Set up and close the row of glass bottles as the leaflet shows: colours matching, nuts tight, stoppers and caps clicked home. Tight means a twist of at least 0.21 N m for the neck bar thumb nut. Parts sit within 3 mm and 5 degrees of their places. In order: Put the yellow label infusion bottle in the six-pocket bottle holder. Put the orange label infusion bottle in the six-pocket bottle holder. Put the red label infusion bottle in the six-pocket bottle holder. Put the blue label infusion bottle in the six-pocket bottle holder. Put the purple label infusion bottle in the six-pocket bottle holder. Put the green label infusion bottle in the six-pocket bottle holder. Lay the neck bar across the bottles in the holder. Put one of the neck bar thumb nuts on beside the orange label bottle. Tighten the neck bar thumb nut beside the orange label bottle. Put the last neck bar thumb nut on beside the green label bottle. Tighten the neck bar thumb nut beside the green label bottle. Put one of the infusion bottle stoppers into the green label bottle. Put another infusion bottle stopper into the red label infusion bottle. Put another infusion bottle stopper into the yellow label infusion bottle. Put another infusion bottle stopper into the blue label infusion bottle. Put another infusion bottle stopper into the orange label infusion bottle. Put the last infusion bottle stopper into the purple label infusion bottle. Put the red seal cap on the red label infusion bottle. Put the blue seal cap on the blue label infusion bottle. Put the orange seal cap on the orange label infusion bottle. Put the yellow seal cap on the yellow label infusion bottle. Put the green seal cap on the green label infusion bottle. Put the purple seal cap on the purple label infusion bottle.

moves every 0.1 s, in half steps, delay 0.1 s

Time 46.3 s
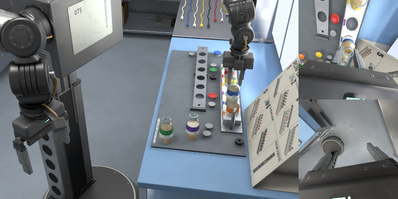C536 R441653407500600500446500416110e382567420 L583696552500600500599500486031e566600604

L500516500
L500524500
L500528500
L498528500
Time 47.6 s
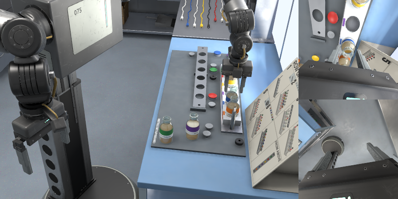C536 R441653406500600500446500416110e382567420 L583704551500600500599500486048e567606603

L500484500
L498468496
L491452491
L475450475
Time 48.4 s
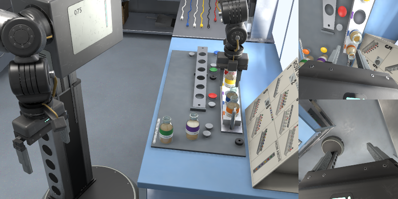C536 R441652407500600500446500416110e382567420 L574692543501600500599499486048e565598598

L423496426
L423500428
L423504428
L426508430
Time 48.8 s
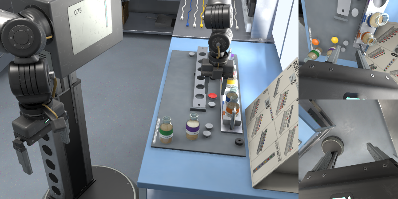C536 R441653406500600500446500416110e382567420 L558691527501600500599499486048e562598583

L430510429e473510425
L441516440e475510436
L457522459e481514454
L475522479
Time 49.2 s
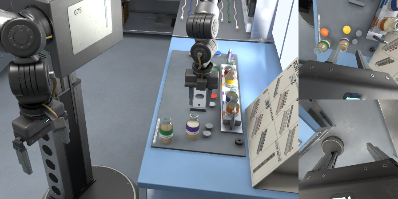C536 R441653406500600500446500416110e382567420 L543693513500600500599500486048e556600567

L491518493
L498512500
L500506502
L500502500
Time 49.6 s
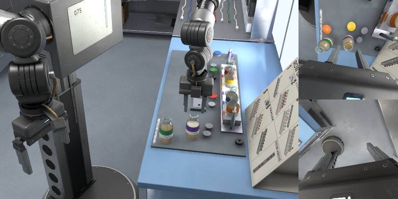C536 R441653407500600500446500416110e382567420 L540697510500600500599500486048e555603563

hold
hold
hold
L502508502
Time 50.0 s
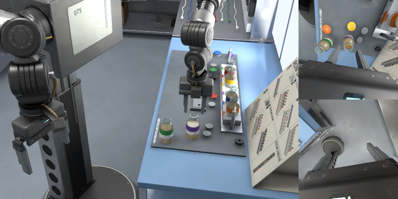C536 R441653406500600500446500416110e382567420 L540698510500600500599500486048e555603563

L502516502
L500528500
L498536500
L500532500
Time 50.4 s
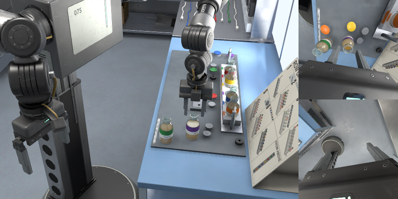C536 R441653407500600500446500416110e382567420 L540701510500600500599500486048e555606563

L502520502
L500510502
hold
hold
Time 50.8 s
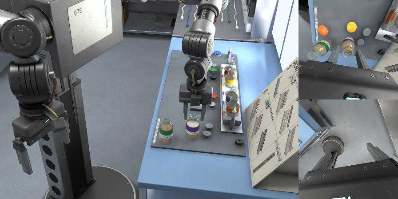C536 R441653407500600500446500416110e382567420 L540706510500600500599500486048e555609562

L500498500500500500474
hold
L500500500
hold
hold
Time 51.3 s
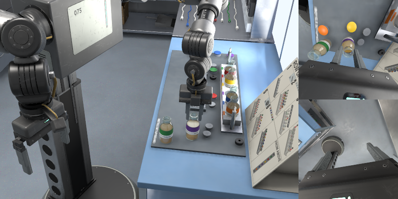C536 R441653406500600500446500416110e382567420 L540706510500600500599500486032e555609562

hold
L500498500
L500490500
L500476502
L510454513
L519436528e512448539
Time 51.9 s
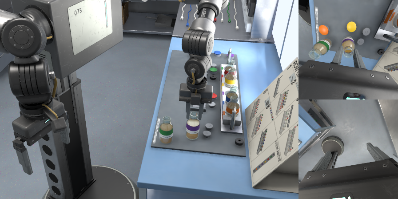C536 R441653406500600500446500416110e382567420 L540704510500600500599500486031e555608562

L533428545e516442555
L543430558e520448570
L550436567e519454578
L554442572e518460585
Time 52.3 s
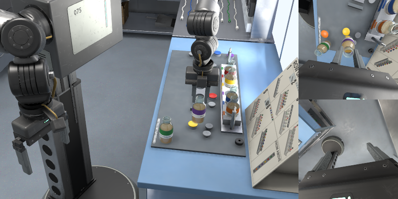C536 R441653406500600500446500416110e382567420 L546690518500600500599500486031e559597573

L556448572e511460581
L559452574e503448580
L557458576e499454577
L559460580e499468581
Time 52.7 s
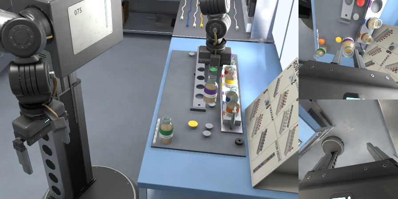C536 R441653407500600500446500416110e382567420 L559679533500600500599500486031e561588591

L561468580e499482581
L564474581e499488577
L562486584e498496571
L562500582e499506564
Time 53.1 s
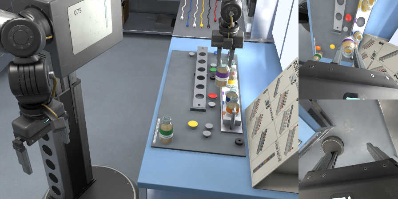C536 R441653407500600500446500416110e382567420 L572672551500600500599500486031e561583608

L557526574e502520556
L549548563e509538541
L533574543
L517588522
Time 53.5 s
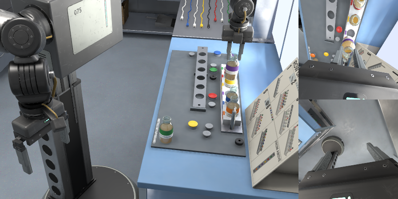C536 R441653407500600500446500416110e382567420 L584676566500600500599500486031e562588620

L505578506
L500556498
L498532498
L498518500
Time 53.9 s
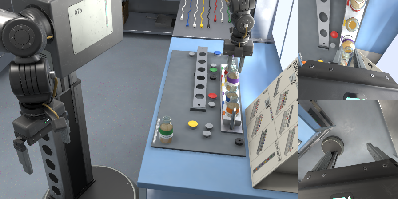C536 R441653407500600500446500416110e382567420 L586692569500600500599500486031e564598620

L498508500
hold
L500500500
hold
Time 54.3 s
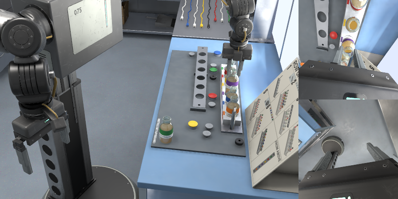C536 R441653407500600500446500416110e382567420 L586696569500600500599500486031e565600620

hold
hold
L500506498
L500514496
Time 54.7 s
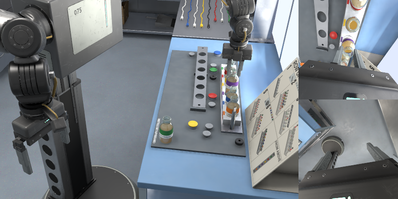C536 R441653407500600500446500416110e382567420 L586696569500600500599500486031e565600620

L500524498
L500528500
L498528500
L498524500
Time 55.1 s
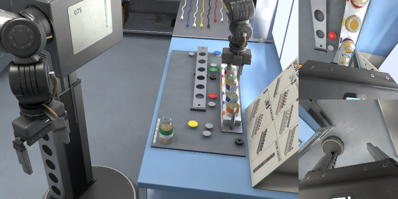C536 R441653406500600500446500416110e382567420 L586701568500600500599500486031e566603619

L500514502
hold
L500500500
hold
L498502500500500500517
hold
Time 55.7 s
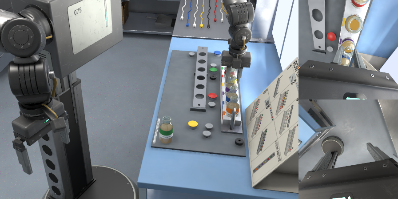C536 R441653407500600500446500416110e382567420 L586704569500600500599500486031e566605618

hold
L500500500
hold
hold
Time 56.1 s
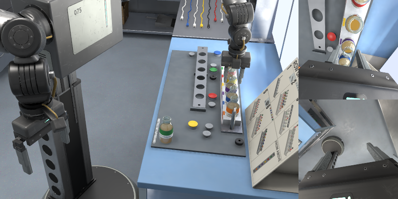C536 R441653407500600500446500416110e382567420 L586704569500600500599500486048e566605618

L500498500
L500488500
L498476500
L493462495e496474498
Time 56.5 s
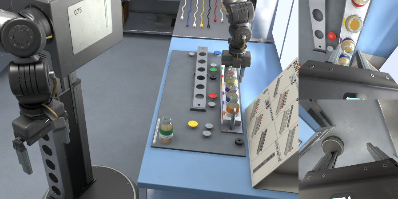C536 R441653407500600500446500416110e382567420 L586702568500600500599500486048e566604619

L484452484e495466492
L460454464e496468482
L439466444e498476466
L428476434e501486452
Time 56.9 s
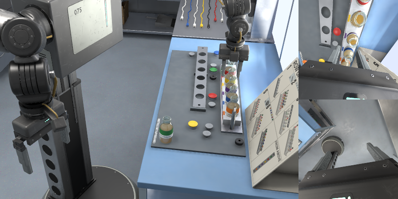C536 R441653407500600500446500416110e382567420 L580693563501600500599499486048e565598617

L421482428e499486442
L419488429e499490436
L419490429e496492428
L421492426e493492424
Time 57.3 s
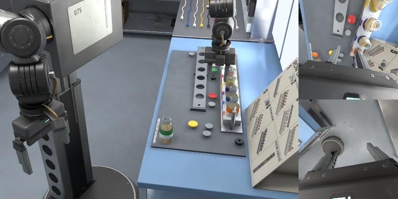C536 R441653406500600500446500416110e382567420 L564690548501600500599499486048e565595606

L421494426e489494419
L421498428e485496417
L419498427
L421500428
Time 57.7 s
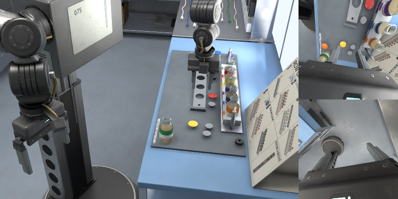C536 R441653406500600500446500416110e382567420 L547689533501600500599499486048e562594588

L419502429
L419506429
L421508428e460508410
L426512430e456508414
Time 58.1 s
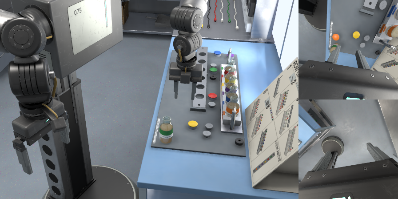C536 R441653407500600500446500416110e382567420 L530690518501600500599500486048e556595569

L431518437e457512424
L446526454
L469530471
L487526487
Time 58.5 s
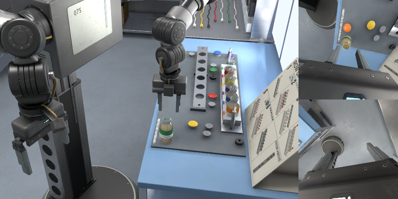C536 R440653406500600500446500416110e382567420 L517694506501600501599500486048e547598553

L496518498
L502508502
hold
L500502500
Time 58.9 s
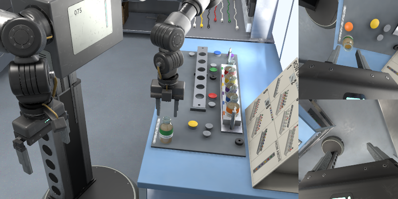C536 R441653407500600500446500416110e382567420 L516697505500600500599500486048e546602550

hold
L500500500
hold
L500502502
L500514502
L498530500
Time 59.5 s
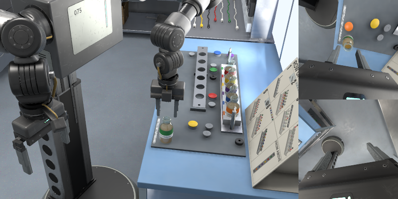C536 R441653406500600500446500416110e382567420 L516698505500600500599500486048e546602550

L498538500
L500536500
L500522502
hold
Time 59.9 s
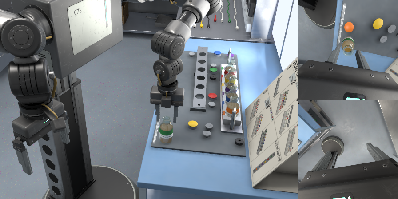C536 R441653406500600500446500416110e382567420 L516705505500600500599500486048e546607549

hold
hold
L500500500500500500474
hold
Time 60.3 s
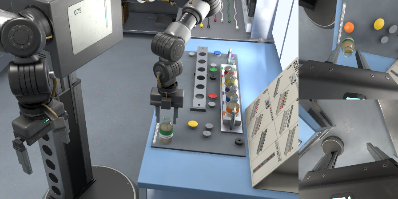C536 R441653407500600500446500416110e382567420 L515706505500600500599500486048e546608549

hold
hold
L500498500
L500488500
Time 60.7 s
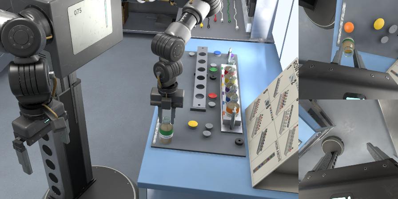C536 R441653406500600500446500416110e382567420 L516706505500600500599500486031e546608549

L502474504
L512456521
L525444541
L541440562e536450568
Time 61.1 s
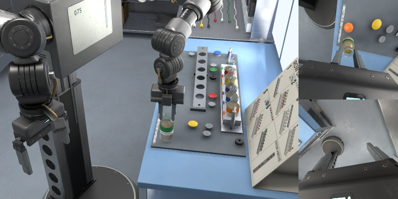C536 R441653406500600500446500416110e382567420 L516702505500600500599500486031e548605551

L551446577e540450584
L556452584e539456594
L556456584e535462599
L556460584e530466601
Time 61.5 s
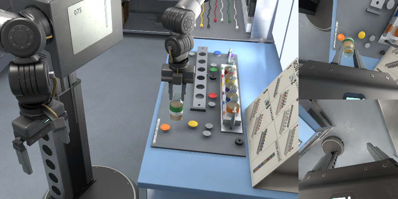C536 R441653407500600500446500416110e382567420 L526689521500600500599500486031e556595568

L556462586
L558464588
L558466588
L556470588
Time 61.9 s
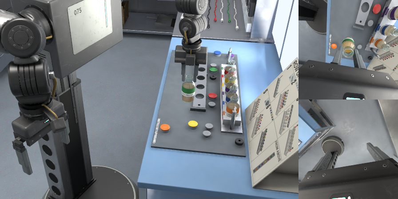C536 R441653406500600500446500416110e382567420 L537682537500600500599500486031e561589591

L558472586e498480607
L558472586e485466600
L558472588e481474603
L558476590e481490601
